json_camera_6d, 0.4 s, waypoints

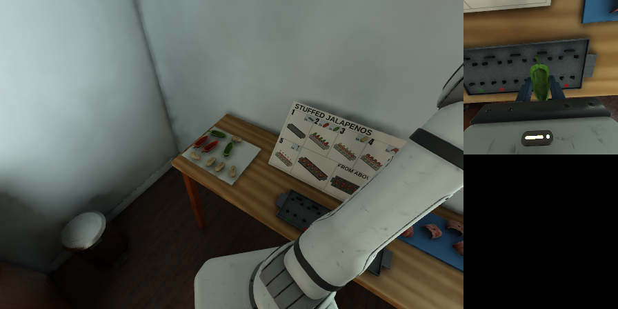R 409 248 676, 0 66 75, 83 42 -37, 34. Base. Head -9 48. Camera 1568, 0 -66 -75
{"arm": {"position": [0.409, 0.248, 0.676], "rotation": [0.560, -0.622, 0.547, 0.828, 0.423, -0.368], "gripper": 0.034}, "base": [0.000, 0.000, 0.000], "head": [-0.160, 0.846]}

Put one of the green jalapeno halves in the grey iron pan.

{"arm": {"position": [0.413, 0.260, 0.685], "rotation": [0.581, -0.609, 0.540, 0.814, 0.433, -0.387], "gripper": 0.031}, "base": [0.000, 0.000, 0.000], "head": [-0.160, 0.846]}
